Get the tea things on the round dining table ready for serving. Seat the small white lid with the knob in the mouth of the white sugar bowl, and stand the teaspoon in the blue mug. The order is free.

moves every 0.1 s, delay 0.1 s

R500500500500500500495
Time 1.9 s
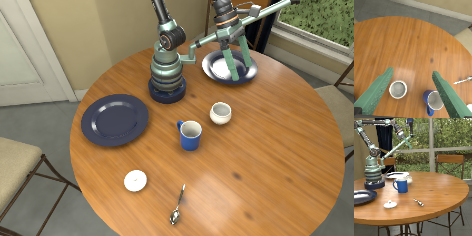C551 R552618390540584464442493419080

R492504495501503501500
R480511488502507502490
R468517482502512502500
R461520478503515502495
R456522475504517503500
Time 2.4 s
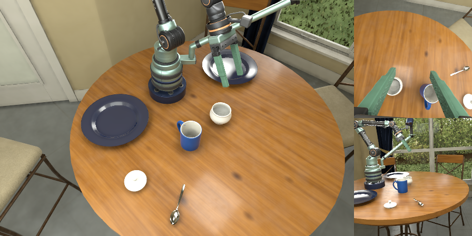C551 R543623385534586462432494427065

R454526472505518503495
R453527470505518503500
R453526469504518503495
R453526470504517502500
R452526472505517502495
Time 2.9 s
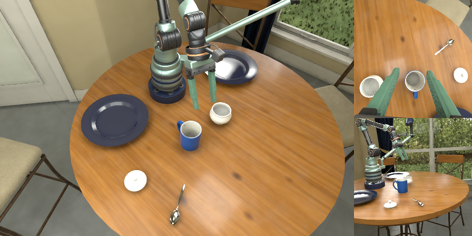C551 R522636371517591462413496451055

R452526474505516502500
R452527475505516501495
R453528475505515501500
R454527474505514501497
R455528474505513501500
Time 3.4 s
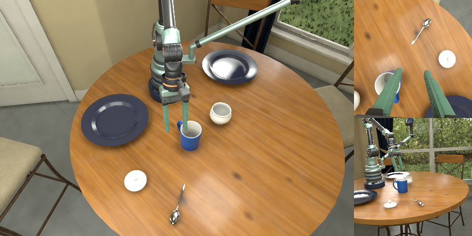C551 R500651357505595468403497477042

R455528474505513500500
R456528476505512500500
R457528478505511500500
R459530479506510500500
R460533478506509499500
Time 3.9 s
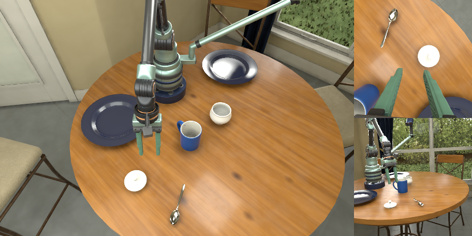C551 R478665344499598478400499498042

R466533482506507499500
R476529487505505499500
R486519492503503499500
R494508496501501500500
R498502499
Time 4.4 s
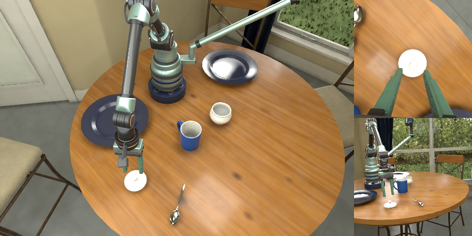C551 R466679337499599488400500508042

hold
hold
R500506498
R501516496
R501521495
R502520497
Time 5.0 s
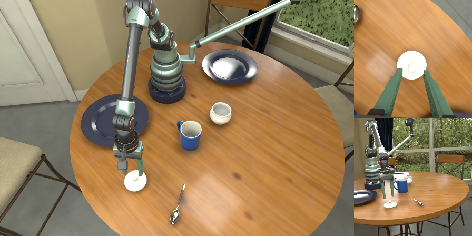C551 R466682336499599488400500508042

R502515499
R501509499
R500504499
hold
hold
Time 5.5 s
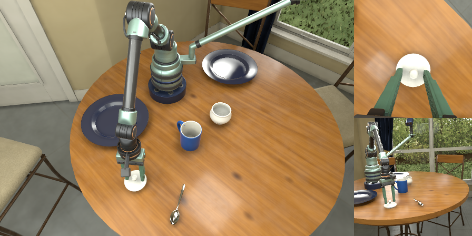C551 R466689335499599488400500508042

R500500500500500500460
R500500500500500500460
R500500500500500500460
hold
R500499500
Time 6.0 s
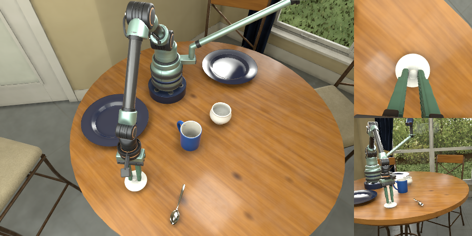C551 R466689335499599488400500508019

R499494500
R499487499
R499481499
R500479499
R500487500
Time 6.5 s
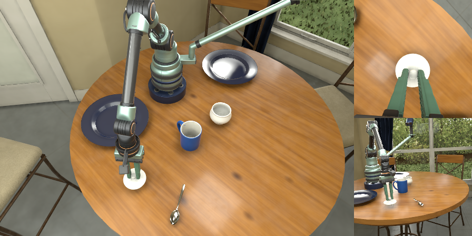C551 R466683335499599488400500508019

hold
hold
R512493502501497500500
R525486504502494500500
R537484506502491500500
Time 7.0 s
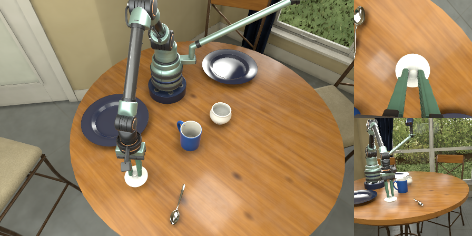C551 R469679335499599488400500505019

R545486508502489500500
R550488509502487500500
R551490510502487500500
R552492511502487500500
R552493513502486500500
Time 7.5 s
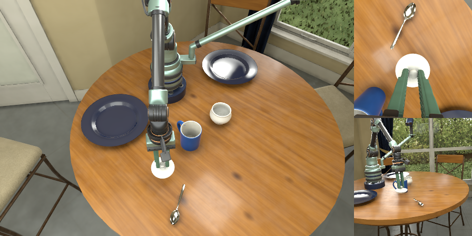C551 R493673340502600491401500484019

R552493514502486500500
R552493515502486500500
R551492517502486500500
R549492519502486500500
R545492525502486501500
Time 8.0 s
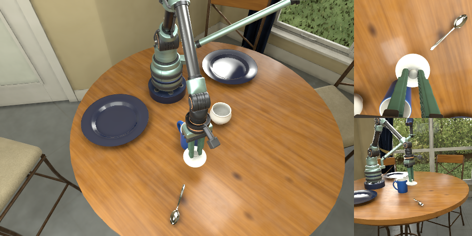C551 R520669349503600495409501459019

R542492531502486501500
R537494538502486501500
R532497542502487501500
R526498546502487501500
R520499549502487501500
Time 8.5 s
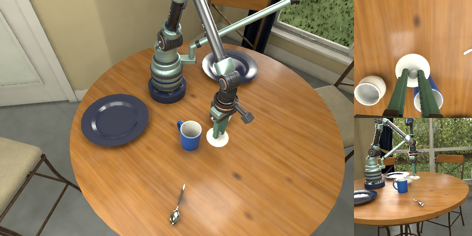C551 R539666368502600499422501438019

R514500552502487501500
R510502553502486502500
R509504553502485502500
R509505549502485502500
R507508539502488502500
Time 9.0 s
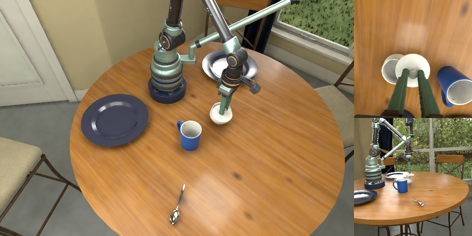C551 R546666395500600503441502420019

R505509527502491502500
R502507514501495502500
hold
R499500500500499500500
hold
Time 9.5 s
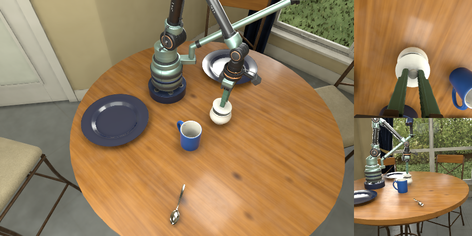C551 R547669405497600505450502413019

hold
R500504501
R500507501
R500507501
R501506500
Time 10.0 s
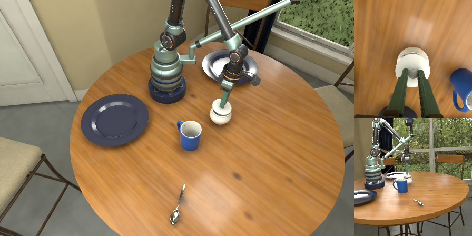C551 R547671405497600504450502413019

R502505499499500499500
R502503498498500497500
R501502499496500495500
R500502500495500493500
R500503501494500492500
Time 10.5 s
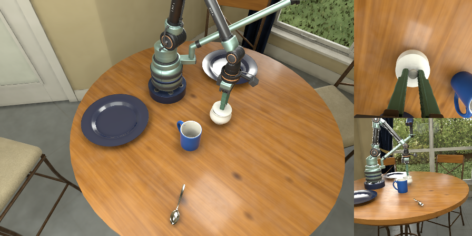C551 R548673405502600500451501413019

R499504501494500493500
R499502501496500495500
hold
R500500500
hold
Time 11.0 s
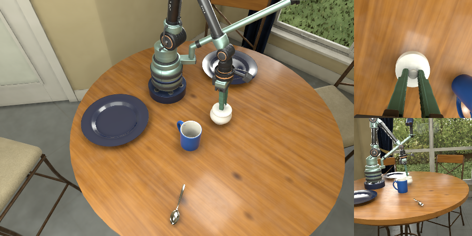C551 R547675405511599494451500413019

R500500500500500500517
hold
hold
hold
R500499500
R500489500500498501500
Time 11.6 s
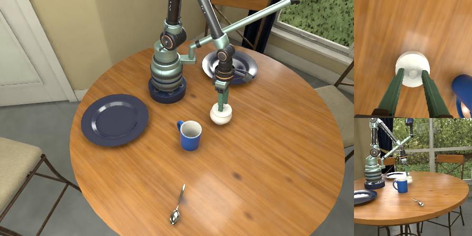C551 R547675405511599494451500413036

R499478497500495501500
R495476488499486502500
R491480477498478503500
R487487464498474504500
R484492453498474504500
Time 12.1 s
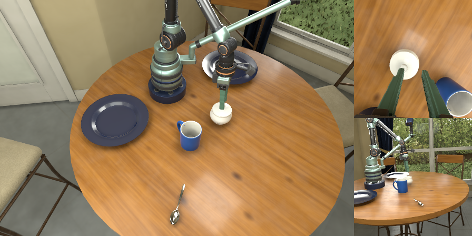C551 R545665399509599494473496404036

R481498450498476504500
R480502450498477504503
R478505450499478503500
R477506450499479503497
R476508452499479503500
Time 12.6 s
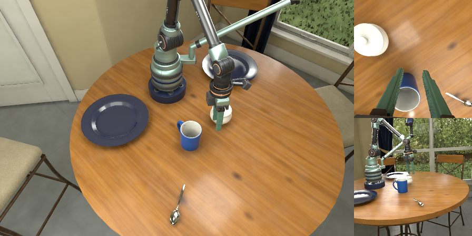C551 R535665373504600494515494401039

R474510453499478503492
R472511454499477503500
R471513455500476503500
R470515457500475503500
R469518459500473502500
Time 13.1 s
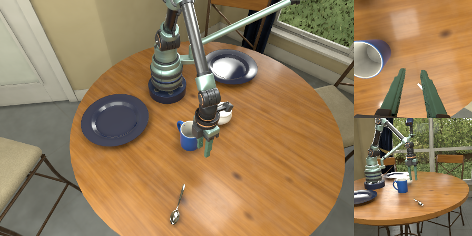C551 R522670349501600496554496416031

R470520462500472502500
R472521466500472502503
R477521472500472502500
R482520477500473501500
R489516484500477501494
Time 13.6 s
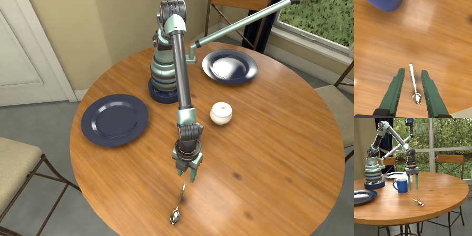C551 R508680331499600497588499453034

R495512490500483501500
R498507495500490500500
hold
hold
hold
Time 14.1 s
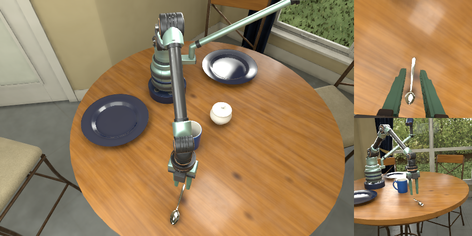C551 R506685327499600497596500473028

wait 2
R501511500
R501522500
R501523500
R500518500
R500512500
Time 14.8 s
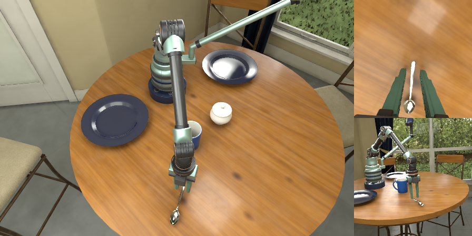C551 R506692327499600497596500473028

R501507500
hold
hold
R500500500500500500472
hold
hold
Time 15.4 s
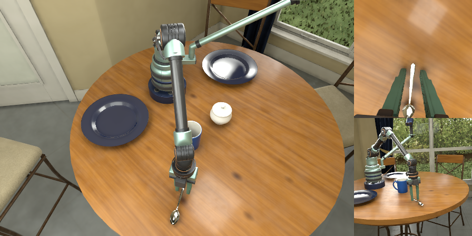C551 R506695327499600497596500473028

hold
R500499500
R500494500
R501487500
R501480500
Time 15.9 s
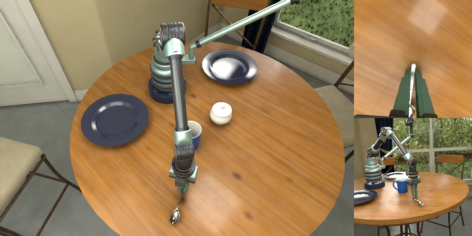C551 R506693327499600497596500473008

R500477500
R499484500
hold
R500499500
hold
R500498501
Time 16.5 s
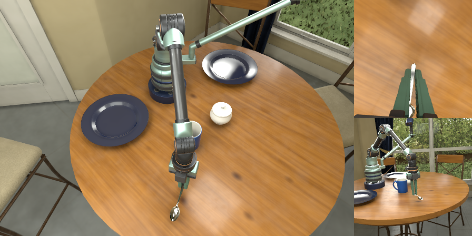C551 R506686327499600498596500473008

R500490506506497501500
R500480514513495502500
R501471526519492502500
R502466535522491502500
R503463541522490501500
